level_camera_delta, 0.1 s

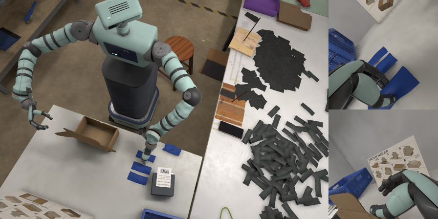R -471 994 360, 93 24 -26, -27 1 -96, 31, tips 13 17 104, 18 61 105, 4 61 105. L 7 1229 249, 0 100 0, 30 0 95, 22, tips 13 -20 105, 18 -55 106, 4 -55 105. Base. Camera 1992, 9 91 41, 100 -10 0

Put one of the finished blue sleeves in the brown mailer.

R500500500t500500500i500500500m500500500 L499501500500500500490t500495500i500506500m500505500 B500500500
